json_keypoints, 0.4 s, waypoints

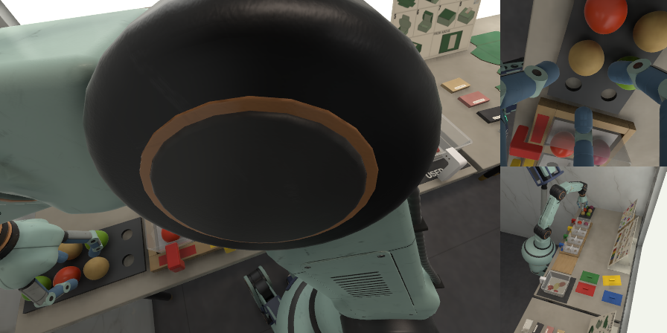R 255 426 89, 0 -1 -100, 94 -33 0, 48, tips 0 -32 147, 28 16 146, -27 16 147. Base. Head -29 57. Camera 40 177 528, 47 -26 -84, -48 -88 0
{"arm": {"points": [255.3, 426.6, 209.0, 222.6, 436.9, 89.0, 286.8, 414.6, 88.9], "thumb": [0.0, -32.2, 146.8], "index": [27.9, 16.0, 146.4], "middle": [-27.5, 15.8, 146.7]}, "base": [0.0, 0.0, 0.000], "head": [-0.501, 1.001]}

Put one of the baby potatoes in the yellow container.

{"arm": {"points": [258.3, 425.3, 176.0, 226.5, 436.4, 56.0, 290.2, 413.9, 56.0], "thumb": [0.0, -31.8, 146.1], "index": [27.6, 15.3, 146.2], "middle": [-27.6, 15.8, 146.6]}}
